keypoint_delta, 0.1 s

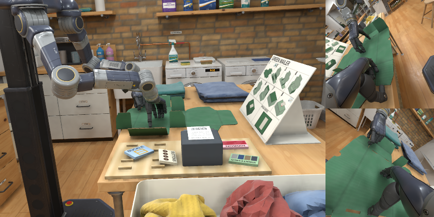R -61 409 1227, 2 100 3, 23 -4 97, 96, tips 15 -14 121, 21 105 124, 4 106 125, -12 107 122, -28 104 102. L -154 426 1457, 1 100 -5, -31 5 95, 25, tips 16 -18 107, 17 -73 107, 7 -43 74, -10 -40 66, -21 -39 59. Base. Camera 1283, -1 28 96, 100 5 0

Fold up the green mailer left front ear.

R500514501498498504496501493t502507502i500500501m499496502r500500500l500500500 L501496497499501498499501498t501499500i499498501m500500500r500500500l500500500 B500500500
